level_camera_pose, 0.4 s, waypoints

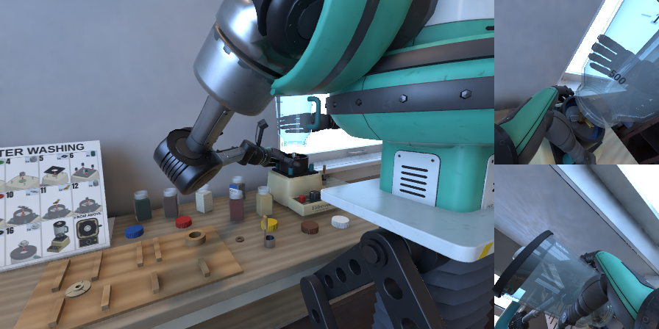R 175 59 878, -70 4 -71, -71 0 70, 96, tips 15 -19 120, 21 110 122, 4 110 124, -13 108 121, -28 100 104. L 158 201 866, 92 38 14, 15 0 -99, 96, tips 15 21 118, 21 -115 119, 4 -116 120, -12 -116 116, -28 -113 96. Base. Camera 343, -1 24 97, 100 3 0
R544515470430504429429500570096t500500500i500500500m500500500r500500500l500500500 L539550467592538514515500401096t500500500i500500500m500500500r500500500l500500500 B500500500

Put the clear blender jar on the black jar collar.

R543515470430504428428500570096t497533504i500462506m501486501r501487503l499497501 L540550466591538513514500401095m500501500
